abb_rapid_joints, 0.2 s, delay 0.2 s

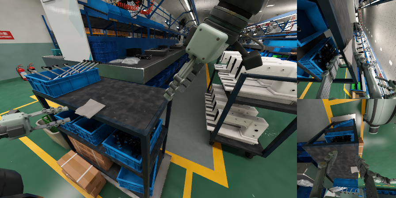R joints 111 25 -76 109 -71 81 -161, 431 79 1045, 14 39 -91, -94 33 0, 61. L joints 107 147 -110 109 -28 53 3, 305 552 874, 92 -32 -21, 20 -6 98, 49. Torso joints 291. Camera 149 39 1176, 78 37 -51, 43 -90 0
T_ROB_R: MoveAbsJ [111.4,24.8,-75.5,108.9,-71.3,81.4,-161.0], vmax, fine, tool0;
T_ROB_R: g_MoveTo 60.9;
T_ROB_L: MoveAbsJ [107.0,146.6,-110.1,108.9,-27.8,53.3,2.6], vmax, fine, tool0;
T_ROB_L: g_MoveTo 49.1;
Set_torso [291.4];

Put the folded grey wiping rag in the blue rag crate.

T_ROB_L: MoveAbsJ [105.4,144.8,-111.2,109.6,-26.0,50.6,1.0], vmax, fine, tool0;
